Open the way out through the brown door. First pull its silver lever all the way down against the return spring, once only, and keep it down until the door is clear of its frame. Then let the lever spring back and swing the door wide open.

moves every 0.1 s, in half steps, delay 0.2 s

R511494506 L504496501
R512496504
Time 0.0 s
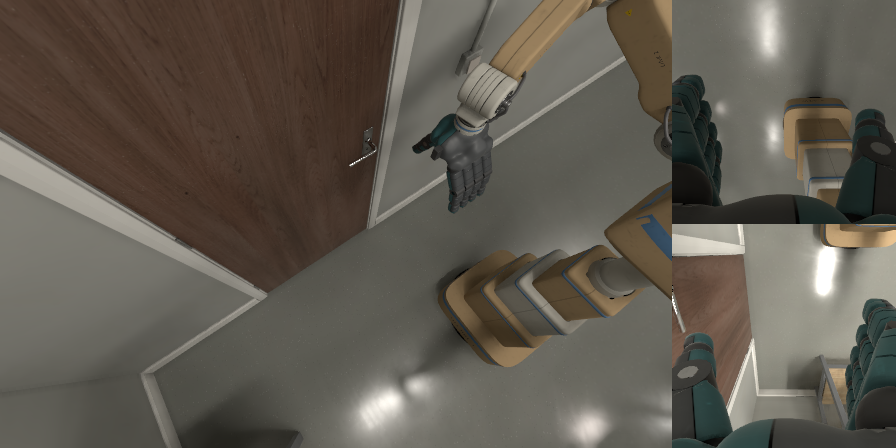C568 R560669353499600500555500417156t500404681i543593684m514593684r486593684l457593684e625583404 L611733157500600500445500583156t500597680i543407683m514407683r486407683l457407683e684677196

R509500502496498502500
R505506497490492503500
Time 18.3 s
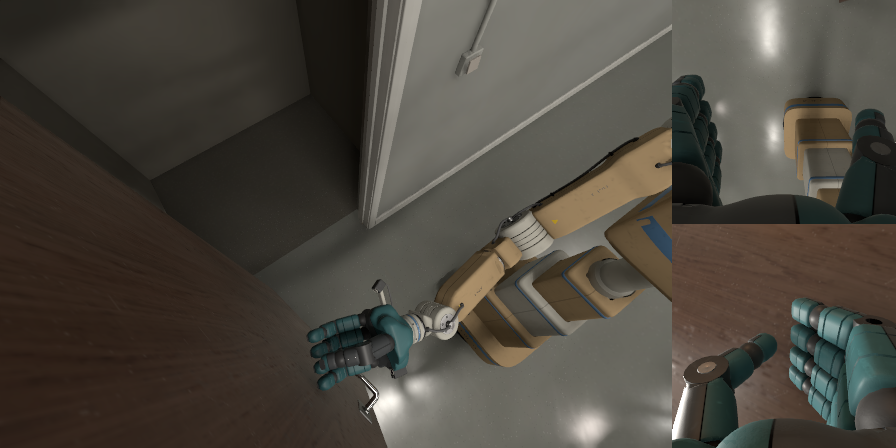C568 R487650241412462472459591506014t500478680i543518683m514518683r486518683l457518683e612683314 L611733157500600500445500583156t500597680i543407683m514407683r486407683l457407683e685677197

R468486460504500482500
R473486466504500482500
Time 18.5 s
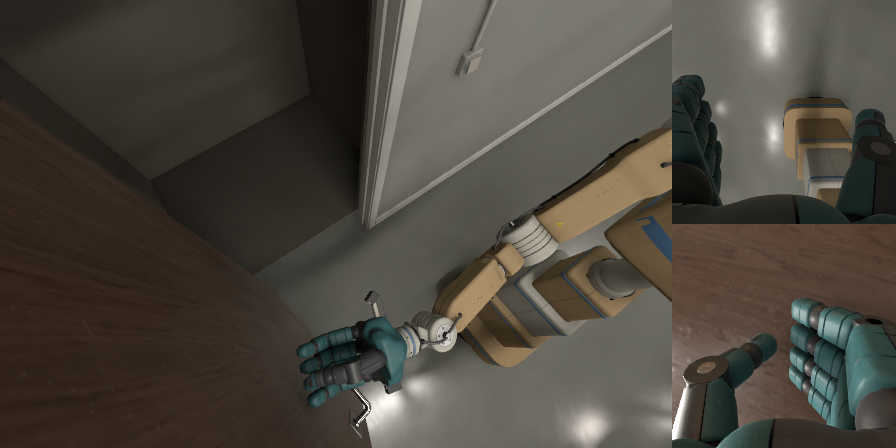C568 R483648234410468471464593507014t500478680i543518683m514518683r486518683l457518683e609676308 L611733157500600500445500583156t500597680i543407683m514407683r486407683l457407683e685677197

R480486474502500484500
R486486482503500487500
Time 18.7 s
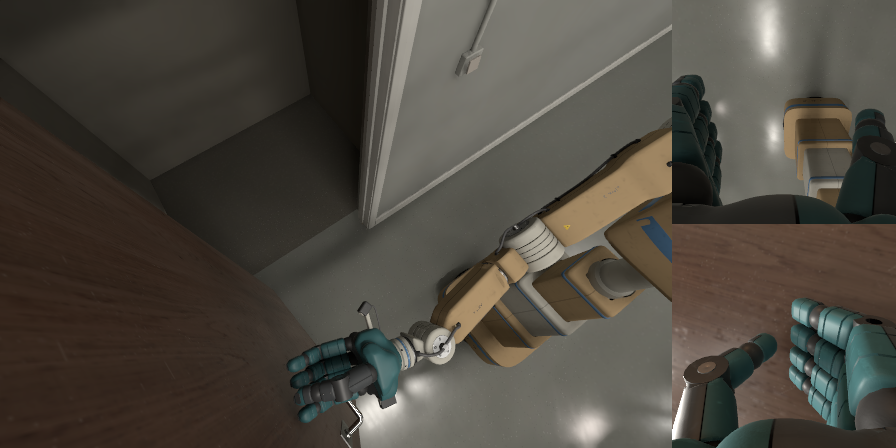C568 R479648230409472470468594508014t500478680i543518683m514518683r486518683l457518683e606667303 L611733157500600500445500583156t500597680i543407683m514407683r486407683l457407683e685677197

R498488496503502490500
R505492509
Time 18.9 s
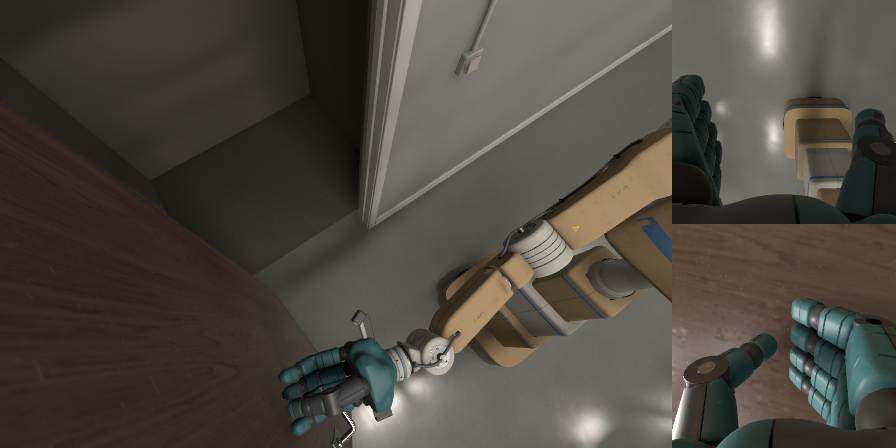C568 R476646224407478470474596509014t500478680i543518683m514518683r486518683l457518683e604659299 L611733157500600500445500583156t500597680i543407683m514407683r486407683l457407683e685677197

hold
R513492516
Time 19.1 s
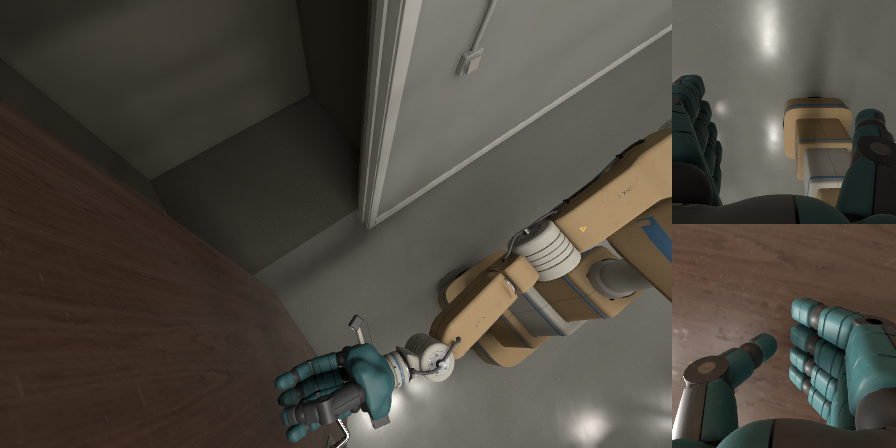C568 R474646223406481470477597511014t500478680i543518683m514518683r486518683l457518683e603654296 L611733157500600500445500583156t500597680i543407683m514407683r486407683l457407683e685677197

hold
hold
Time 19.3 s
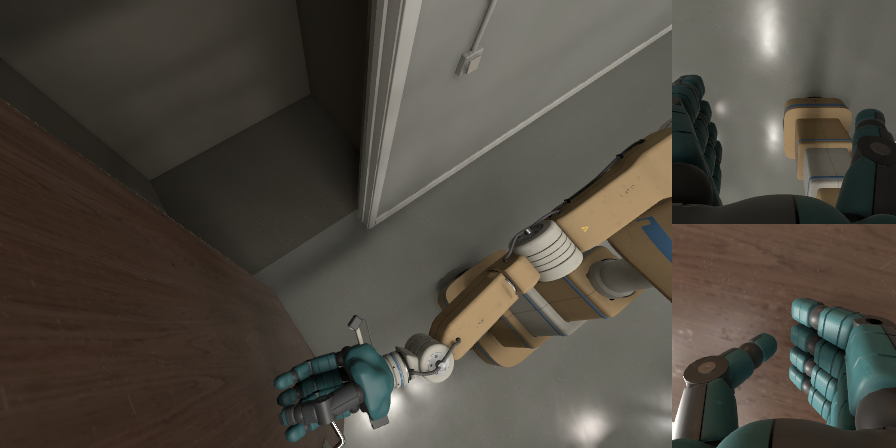C568 R474646223406481470477597511014t500478680i543518683m514518683r486518683l457518683e603652295 L611733157500600500445500583156t500597680i543407683m514407683r486407683l457407683e685677197

hold
R530500533498500509500t500497500i500504500m500504500r500504500l500504500
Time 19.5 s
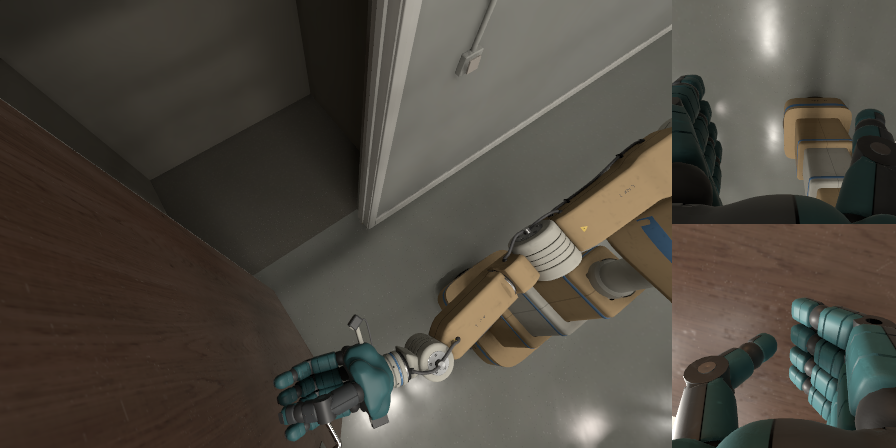C568 R474646223406481470477597511014t500478680i543518683m514518683r486518683l457518683e603653296 L611733157500600500445500583156t500597680i543407683m514407683r486407683l457407683e685677197

R545506556495500516500t500491500i500509500m500509500r500509500l500509500
R556512572495500519500t500494500i500506500m500506500r500506500l500506500
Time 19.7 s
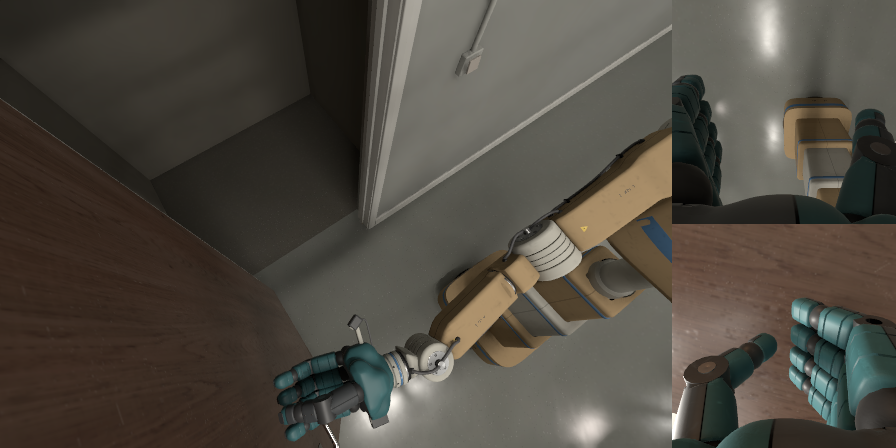C568 R474646224407480470476597510014t500478680i543518683m514518683r486518683l457518683e603652296 L611733157500600500445500583156t500597680i543407683m514407683r486407683l457407683e685677197

R564504583494500523500t500490500i500509500m500509500r500509500l500509500
R568508592496502525500t500487500i500511500m500511500r500511500l500511500
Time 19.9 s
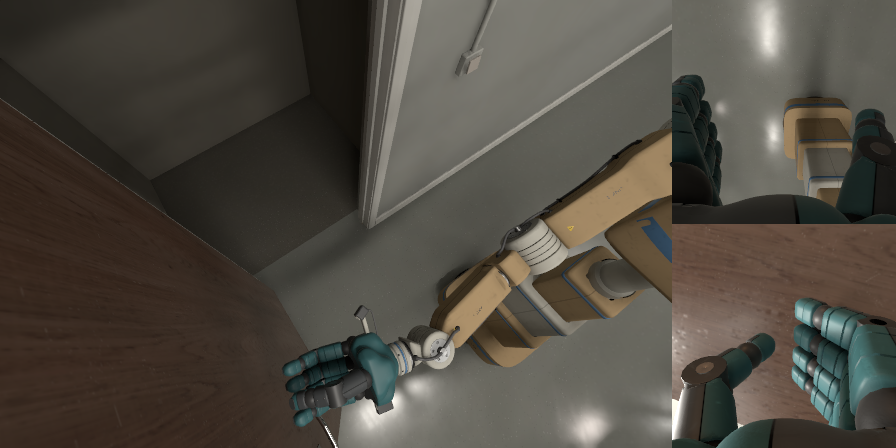C568 R477648228407476471472596509020t500476680i543522683m514522683r486522683l457522683e605664301 L611734157500600500445500583156t500597680i543407683m514407683r486407683l457407683e685677197

R568506592497500523500t500483500i500516500m500516500r500516500l500516500
R560504583497500520500t500481500i500518500m500518500r500518500l500518500
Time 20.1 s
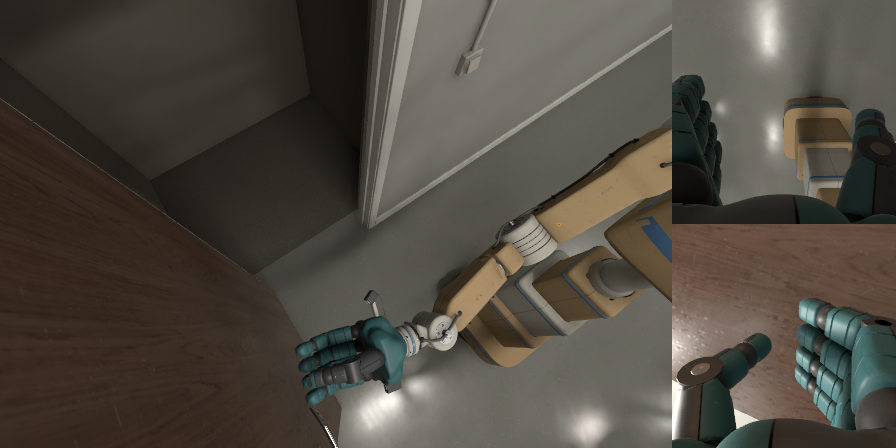C568 R485650239410467471463593507031t500470680i543528683m514528683r486528683l457528683e609676309 L611733157500600500445500583156t500597680i543407683m514407683r486407683l457407683e685677197

R548504571498500516500t500480500i500518500m500518500r500518500l500518500
R534500550499500512500t500479500i500518500m500518500r500518500l500518500
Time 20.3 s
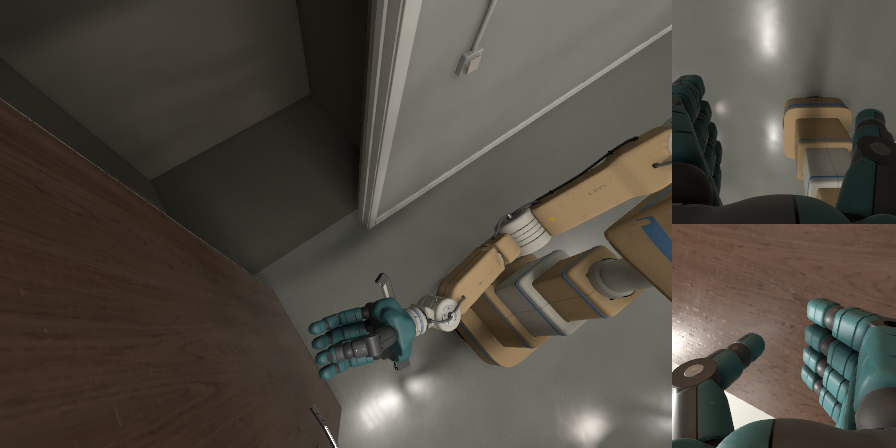C568 R492651248413460471457590507050t500462680i543537684m514537684r486537684l457537684e614686318 L611733157500600500445500583156t500597680i543407683m514407683r486407683l457407683e685677197

R517496524t500479500i500519500m500519500r500519500l500519500
Rt500478500i500519500m500519500r500519500l500519500
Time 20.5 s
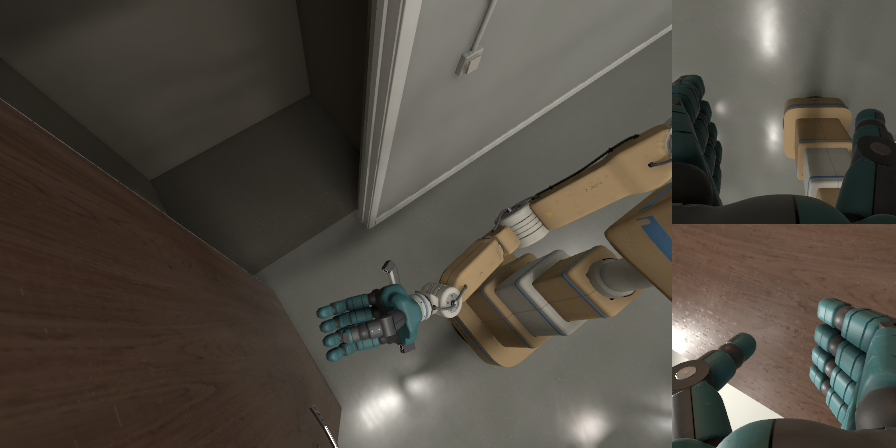C568 R496652255415456471453588506071t500452680i543548684m514548684r486548684l457548684e618692324 L611733157500600500445500583156t500597680i543407683m514407683r486407683l457407683e685677197

R504494501t500478500i500518500m500518500r500518500l500518500
Rt500481500i500515500m500515500r500515500l500515500
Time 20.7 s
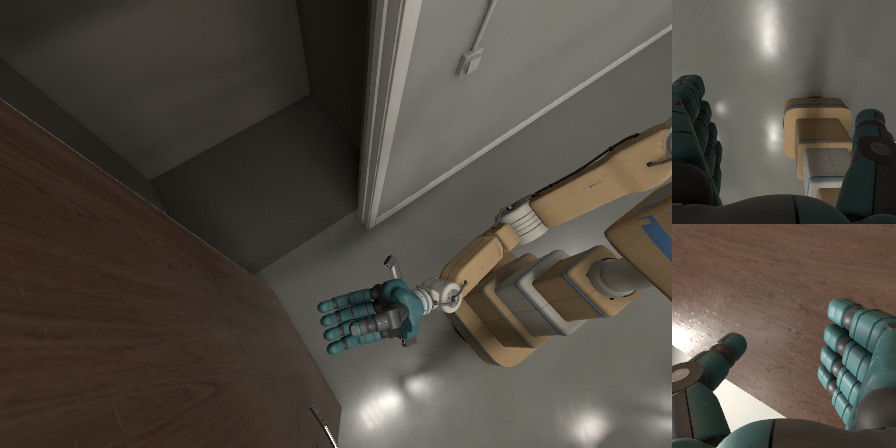C568 R497652256416455471451587506093t500441681i543559684m514559684r486559684l457559684e619694327 L611733157500600500445500583156t500597680i543407683m514407683r486407683l457407683e684677197

Rt500479500i500517500m500517500r500517500l500517500
Rt500478500i500520500m500520500r500520500l500520500
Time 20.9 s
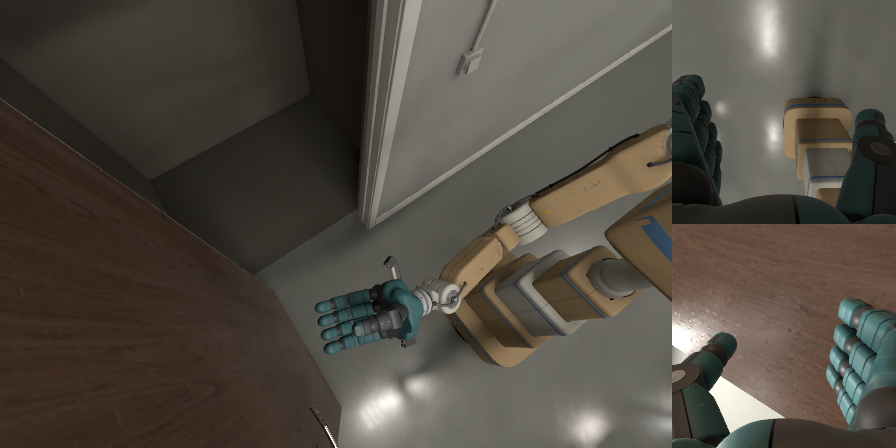C568 R496653256416455472451587506115t500429681i543570684m514570684r486570684l457570684e619693327 L611733157500600500445500583156t500597680i543407683m514407683r486407683l457407683e684677197

R508492503i500512501m500512501r500512501l500512501
R508492503t500490499
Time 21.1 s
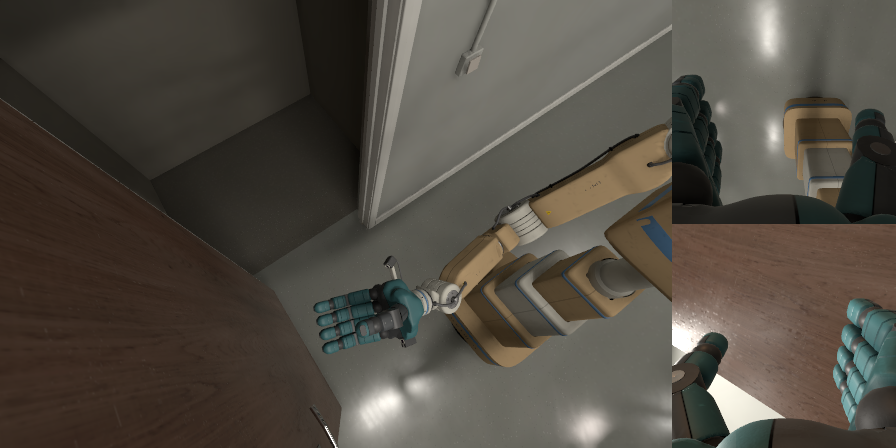C568 R497652257416454472451587506136t500418681i543580684m514580684r486580684l457580684e619694327 L611733157500600500445500583156t500597680i543407683m514407683r486407683l457407683e684677197

Ri500504499m500504499r500504499l500504499
Rt500498499i500504499m500504499r500504499l500504499
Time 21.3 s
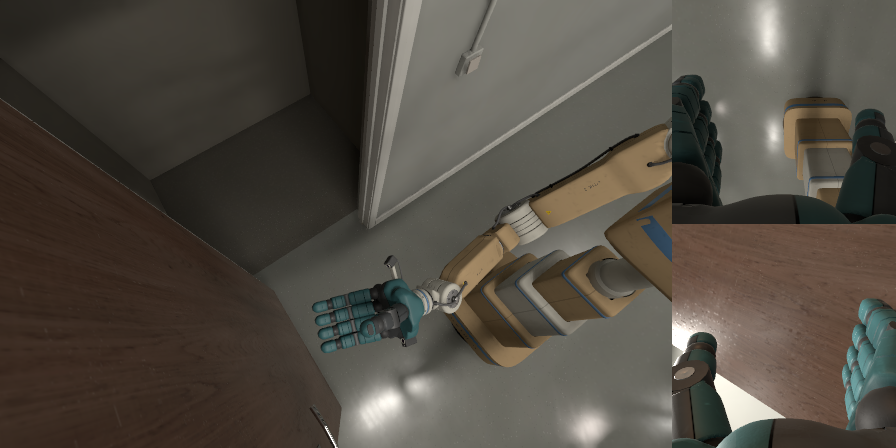C568 R497652257416454472451587506156t500406681i543589684m514589684r486589684l457589684e619694327 L611733157500600500445500583156t500597680i543407683m514407683r486407683l457407683e685677197

hold
hold
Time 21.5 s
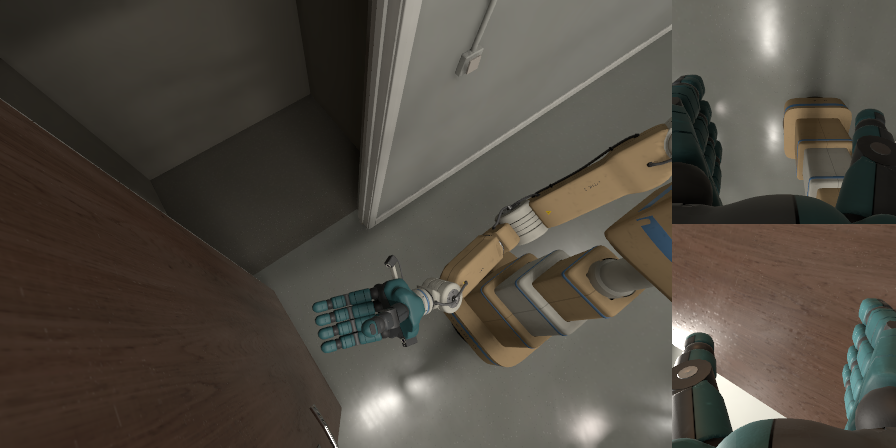C568 R497652257416454472451587506156t500405681i543590684m514590684r486590684l457590684e619694327 L611733157500600500445500583156t500597680i543407683m514407683r486407683l457407683e685677197

hold
hold
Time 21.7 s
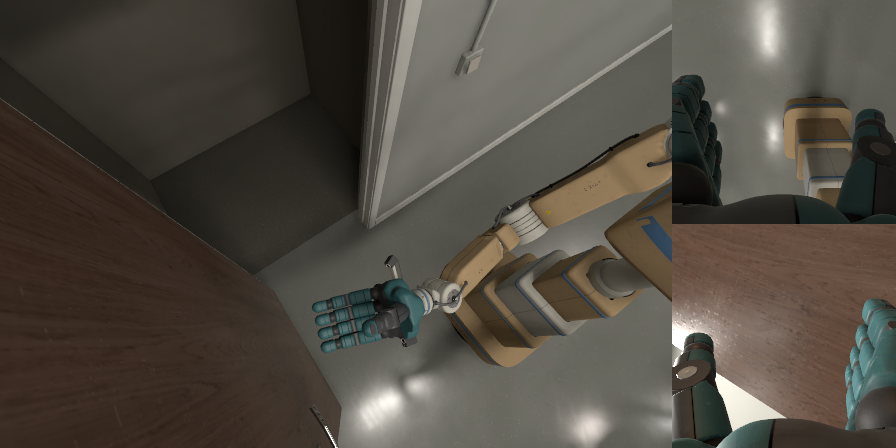C568 R497652257416454472451587506156t500404681i543593684m514593684r486593684l457593684e619694327 L611733157500600500445500583156t500597680i543407683m514407683r486407683l457407683e685677197

hold
hold
